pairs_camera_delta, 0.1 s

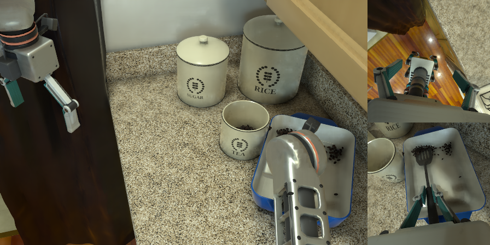R 237 122 896, 20 24 95, 94 24 -26, 18. L -285 -13 805, 0 74 67, 87 34 -37, 144. Camera 766, 0 -74 -67

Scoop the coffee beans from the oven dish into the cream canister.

R: position x=-1 y=+1 z=-1 rotation rx=+0.3 ry=+0.3 rz=-0.1 grip=-18 | L: position x=+0 y=+0 z=+0
